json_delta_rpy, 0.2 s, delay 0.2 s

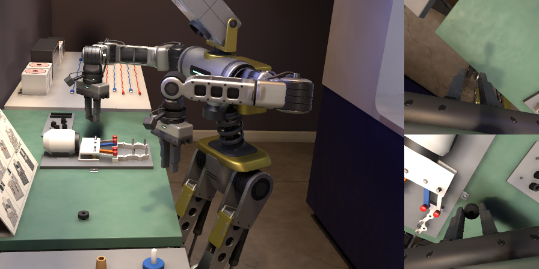R 387 -221 997, 0 0 -100, 35 -94 0, 27. L 400 320 1032, 0 0 -100, 14 -99 0, 26. Base. Camera 1033 1367 1547, -54 -78 -33, -83 55 7

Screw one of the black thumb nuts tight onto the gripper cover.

{"right": {"position": {"x": 5.8, "y": 23.4, "z": -8.8}, "rotation": {"roll": 0.0, "pitch": 0.0, "yaw": 8.1}, "grip": 0.13}}
